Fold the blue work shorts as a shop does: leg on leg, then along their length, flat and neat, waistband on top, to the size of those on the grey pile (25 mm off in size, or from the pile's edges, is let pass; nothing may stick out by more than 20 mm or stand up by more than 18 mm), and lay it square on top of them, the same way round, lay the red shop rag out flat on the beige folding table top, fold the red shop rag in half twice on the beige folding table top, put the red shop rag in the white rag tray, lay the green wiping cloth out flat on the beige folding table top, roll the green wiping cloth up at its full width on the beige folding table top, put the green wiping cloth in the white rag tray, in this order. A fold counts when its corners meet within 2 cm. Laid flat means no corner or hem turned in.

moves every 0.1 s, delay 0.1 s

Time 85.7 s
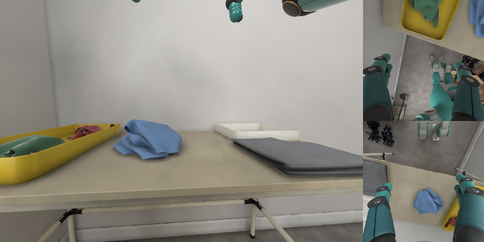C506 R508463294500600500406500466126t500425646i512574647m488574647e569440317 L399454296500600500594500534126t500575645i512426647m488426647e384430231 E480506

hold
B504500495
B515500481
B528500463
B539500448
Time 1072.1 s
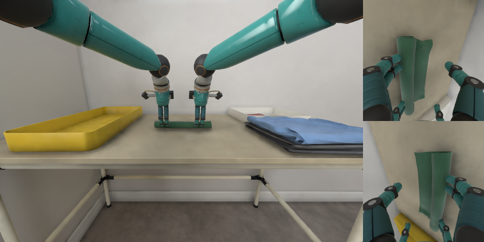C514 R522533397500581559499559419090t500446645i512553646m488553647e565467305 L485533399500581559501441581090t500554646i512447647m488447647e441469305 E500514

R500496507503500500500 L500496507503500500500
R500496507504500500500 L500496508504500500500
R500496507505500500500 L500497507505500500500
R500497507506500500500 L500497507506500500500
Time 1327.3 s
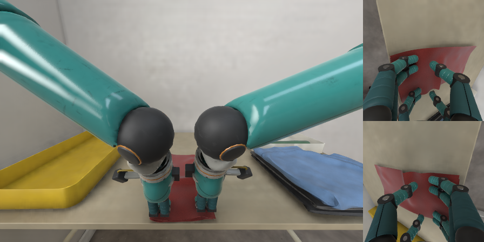C514 R512565321499587550501550413022t500480645i512518646m488519647e580484288 L487565319499587550500450587023t500521645i512481647m488481646e426471290 E500514

L500501501
Ri500502501
hold
Lm500497501
R501501501
Rm500501500 Li500498500
R500501501
Li500497500
Ri500502501
Lm500497501
L500501500i500498501
R500501499 L500501499
R500501497 L500501498
R500501495 L500501497
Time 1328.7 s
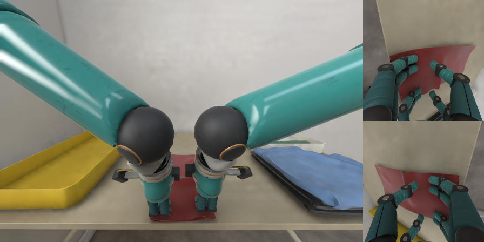C514 R512565321499587550501550413022t500480645i512518647m488519646e581484288 L487565318499587550500450587023t500521645i512481646m488481647e426471290 E500514

R500501495i500503500 L500501495m500496501
R500501494 L501501495
R500501494 L501501495
R501501494i500504501m500502501 L500501495
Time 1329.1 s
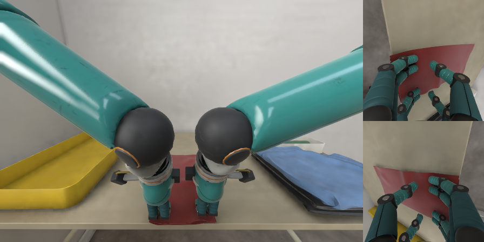C514 R512565319499587550501550413022t500480645i512518646m488518646e581484288 L488565317499587550500450587023t500521645i512480647m488481647e426471290 E500514

R501501495 L500502495
R500501495 L499501496
R500501494 L499501495
R500501494 L499501495
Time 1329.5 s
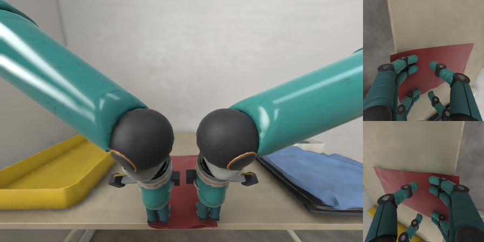C514 R512565316499587550501550413022t500480645i512519646m488518647e581485288 L487565315499587550500450587024t500521645i512480647m488480647e426472290 E500514

R500501495 L500501495
R500501495 L500501495
R499501495 L500501495
R499501495m500503500 L500501496
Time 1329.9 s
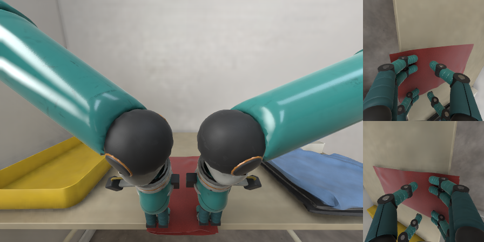C514 R512565314499587550501550413022t500480645i512519646m488518647e581485288 L487565313499587550500450587024t500521645i512480647m488480647e426472290 E500514

R500501495i500504502 L500501497
R500501496 L500501497
R500501497m500503501
L500501499
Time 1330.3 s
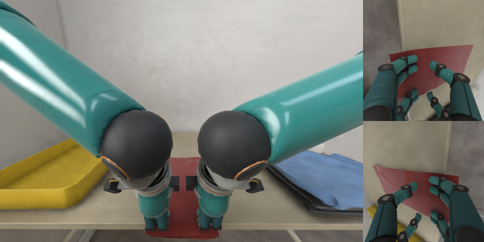C514 R512565312499587550501550413022t500480645i512519647m488519646e581485287 L487565311499587550500450587024t500521645i512480647m488480647e426472290 E500514

hold
Lm500497500
Rm500502501
R500500500
L500500500m500498501
R500499500 L500498500
R500497500 L500497500
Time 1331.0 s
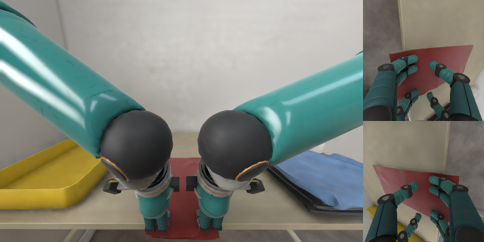C514 R512565312499587550501550413022t500480645i512519647m488519647e581485287 L487565311499587550500450587024t500521645i512480647m488480646e426472290 E500514

R500496501 L500496500i500499500
R499495501m500499500 L500495501i500501500m500501500
R499494500i500499499 L500495500m500502499
R500494498i500497498m500498499 L500495498
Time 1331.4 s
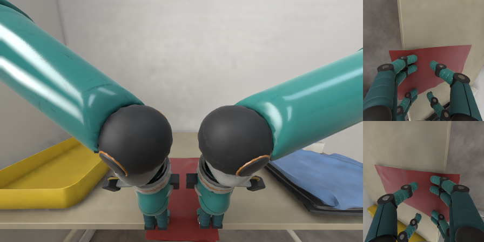C514 R512563312499587550501550413025t500480645i512522648m488521647e581484288 L487563311499587550500450587025t500521645i512479647m488478647e426471290 E500514

R501495495 L500494495501500500500
R500494491501500500500 L500493492m500501500
R500494489i500499500 L500494489
R499496487501500500500 L500496487501500500500
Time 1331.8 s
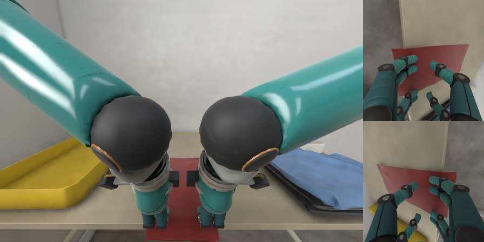C514 R512560310499586551501551414022t500480645i512519646m488519646e582483288 L487560309499586551500449586024t500521645i512480647m488480646e426469290 E500514

R499498487 L500498487
R500500487501500500500 L500500487501500500500
R500501488502500500500 L500501488
R500502488 L500502487501500500500
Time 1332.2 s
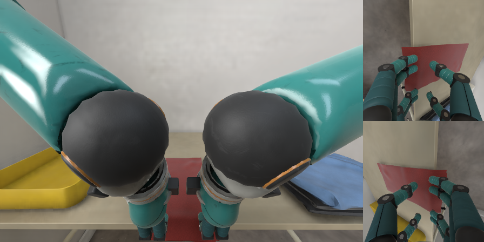C514 R512559304499585552501552415022t500480645i512519646m488519646e581484288 L487559304500586552500448586024t500521645i512480647m488481646e426469290 E500514

R500503487501501500500 L500502487
R500504487 L500503488501500500500
R499504489501500500500 L500505489501500500500
R500503491 L501505490501500500500
